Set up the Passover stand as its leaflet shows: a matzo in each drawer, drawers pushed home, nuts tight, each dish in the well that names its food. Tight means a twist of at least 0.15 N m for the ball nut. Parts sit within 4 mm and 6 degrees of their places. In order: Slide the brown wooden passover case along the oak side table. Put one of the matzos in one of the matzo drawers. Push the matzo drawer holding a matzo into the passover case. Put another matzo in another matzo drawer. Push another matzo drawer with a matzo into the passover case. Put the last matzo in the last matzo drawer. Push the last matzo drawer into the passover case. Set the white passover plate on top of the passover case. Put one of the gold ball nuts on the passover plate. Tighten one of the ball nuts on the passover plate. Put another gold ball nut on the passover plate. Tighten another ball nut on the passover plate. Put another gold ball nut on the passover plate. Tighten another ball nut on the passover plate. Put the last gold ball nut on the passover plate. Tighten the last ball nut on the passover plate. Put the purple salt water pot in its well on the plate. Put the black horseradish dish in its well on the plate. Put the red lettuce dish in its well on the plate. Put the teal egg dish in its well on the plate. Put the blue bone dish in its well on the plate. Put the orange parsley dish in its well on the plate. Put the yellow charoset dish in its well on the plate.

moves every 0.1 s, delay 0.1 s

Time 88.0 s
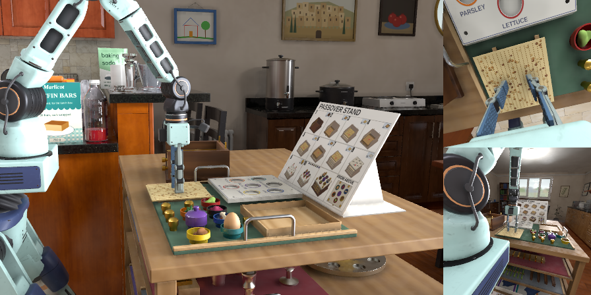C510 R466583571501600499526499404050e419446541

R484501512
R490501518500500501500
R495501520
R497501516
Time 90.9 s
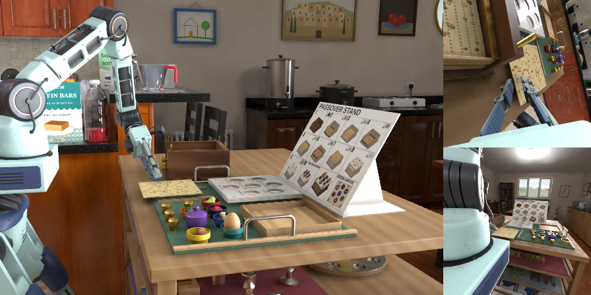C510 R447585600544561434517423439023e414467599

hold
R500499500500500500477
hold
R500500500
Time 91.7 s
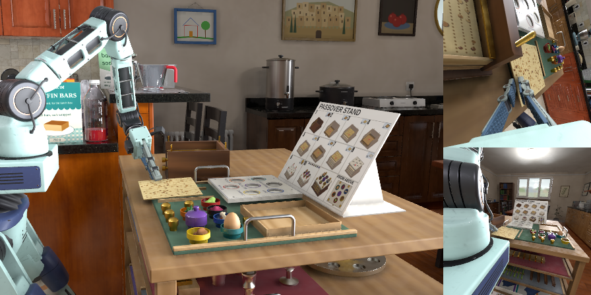C510 R447585599544561434516422439010e415467599

R499493501499500499500
R500488501498500499500
R501483501497500499500
R501480499496500499500
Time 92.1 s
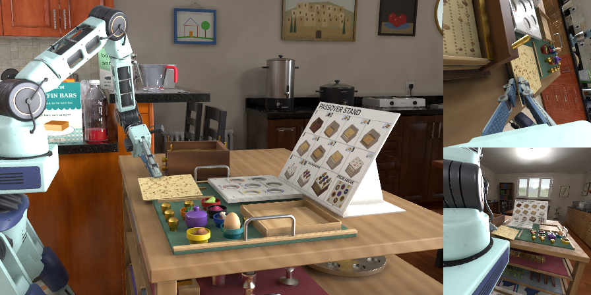C510 R447581599545558432516420442007e413465599

R500478497495500498500e497493495
R501478496495500498500
R502479494495500499500
R502481493495500499500
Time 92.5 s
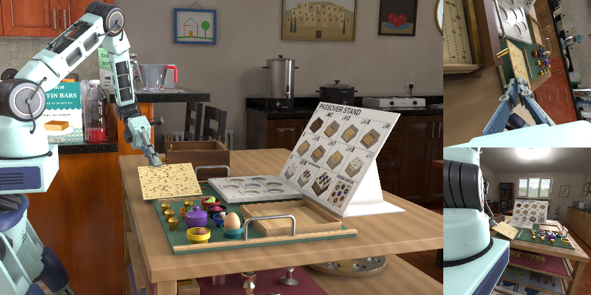C510 R448572598546553429514416447004e412463598

R502483492496500498500
R504482492497501499500
R508479491
R521482481499500500500
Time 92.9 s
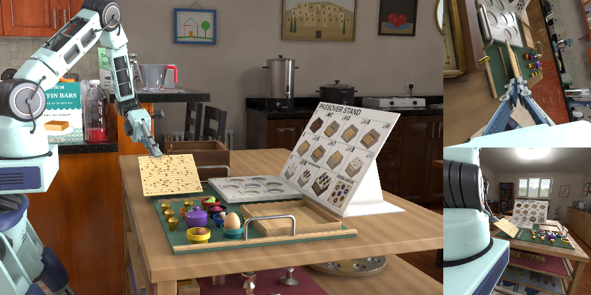C510 R449564595547548426513413452003e410459595

R535487471
R543490465499500499500
R543490464
R542492463
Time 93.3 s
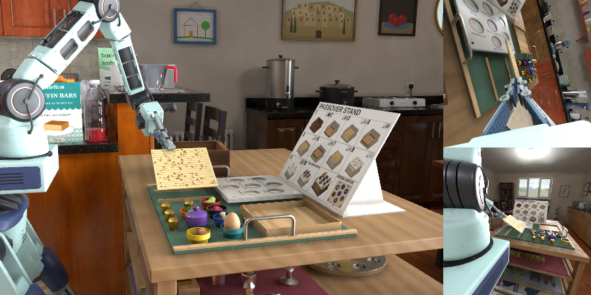C510 R462558584546547425513413453003e411454587

R543494462499499500500
R544496462e513499480
R543497463499499499500e514501480
R544499462e515503483
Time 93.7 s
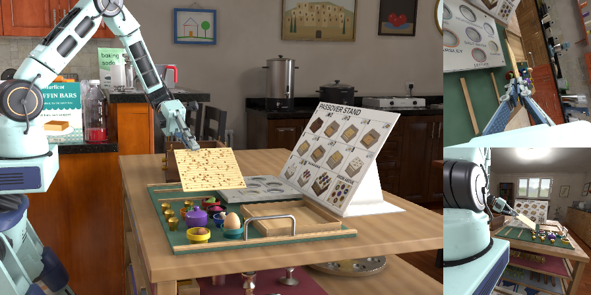C510 R483555566546546424513412454003e418453576

R545501462
R544504463
R544506462499499499500
R543507464
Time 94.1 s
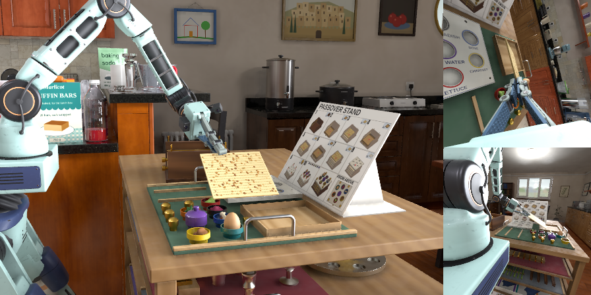C510 R503556549546546424512412455003e425456570

R542509466
R542511467
R540511469
R531510476
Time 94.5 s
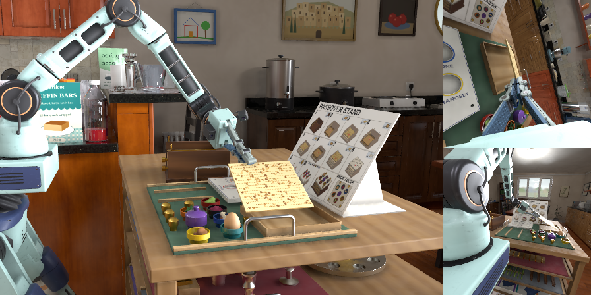C510 R519559536547545424512411455003e432462566

R521508484
R510504493
R503501498
hold
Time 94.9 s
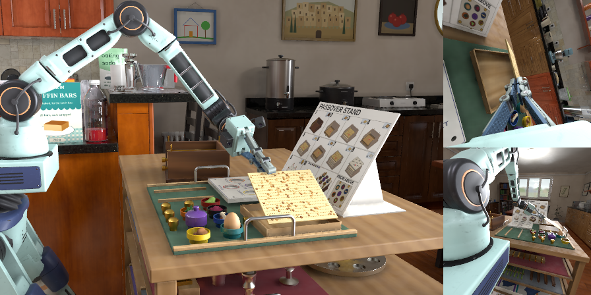C510 R529562528547545424512411455003e438467563

hold
R498509503
R497517505e506509501
R498521506501499500500
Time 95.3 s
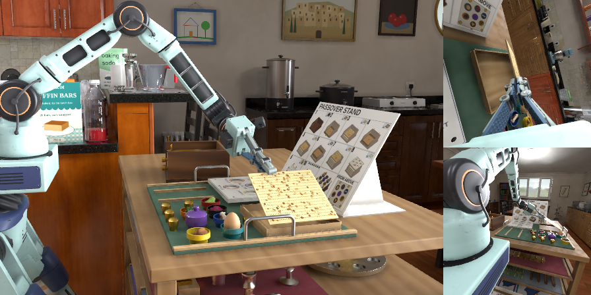C510 R529564528547545424512411455003e438468564

R498522505504499501509
R498521506509500503500
R498522506513500504500
R499519504513500503500
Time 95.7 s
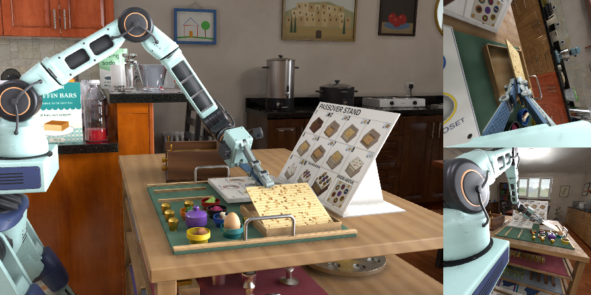C510 R528573531547550427514414450005e440471563

R498515503511500503514
R499507501507500502510
R500500499
R499496501
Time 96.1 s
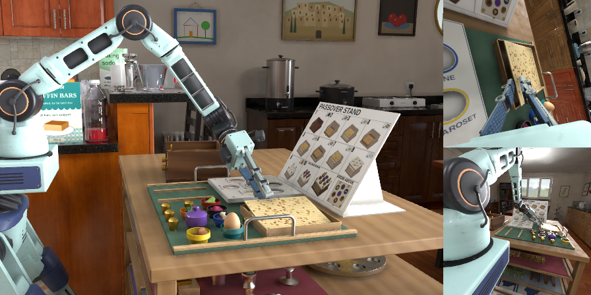C510 R527579532544563436517424438017e440469558

R499494504
R498494506
R498495506
hold
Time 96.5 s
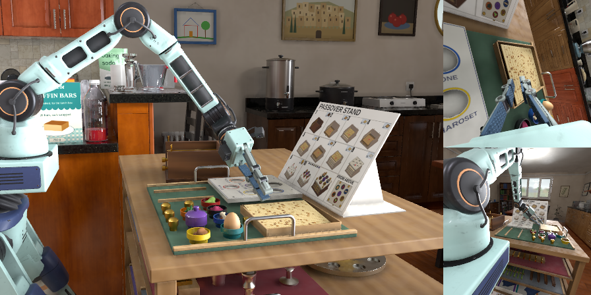C510 R527577533545563436517424437017e439468558

R500499501
hold
hold
R499492497500497504500
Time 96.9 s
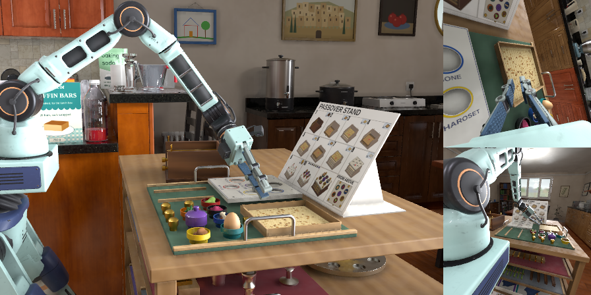C510 R526576534545563436517424437017e439468558

R497485494501493509500
R495488489502487518500
R493496485503480526500
R493500483504476528500
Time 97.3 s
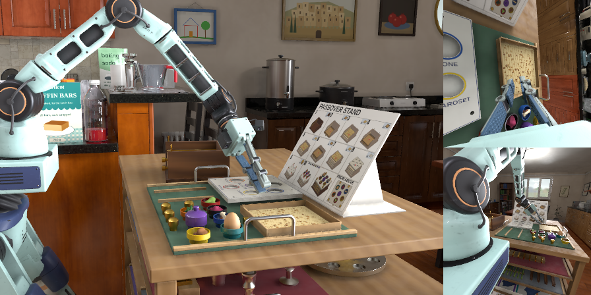C510 R525572531540572443541431441017e436463552

R493500483506474527500e494496451
R493501483507471525500e493499447
R492502482509469522500e493504447
R492503483510469520500e494510448
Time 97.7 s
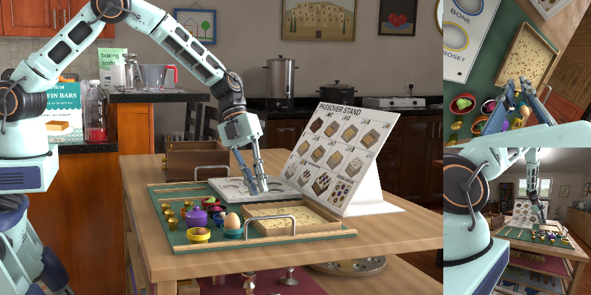C510 R521572522526591467587463467017e432461526

R492505483511469519500
R492508483511468519500
R493508484511468517500
R494507487511473513500
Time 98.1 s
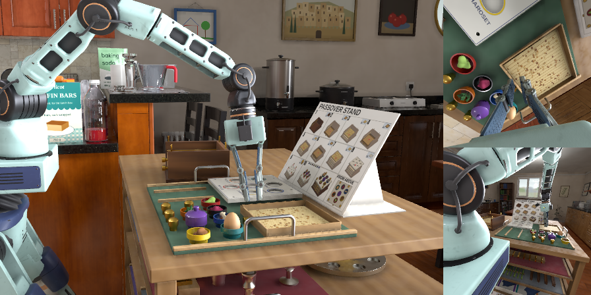C510 R518574516511599488599489503017e432467511

R495506490509480509500
R496504495504489505500
R498502499501496502500
hold
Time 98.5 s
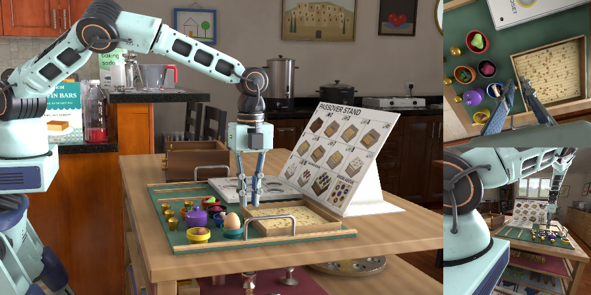C510 R516576513501600500596499527017e434477502

hold
R502508499
R502515499
R501518500500501500500
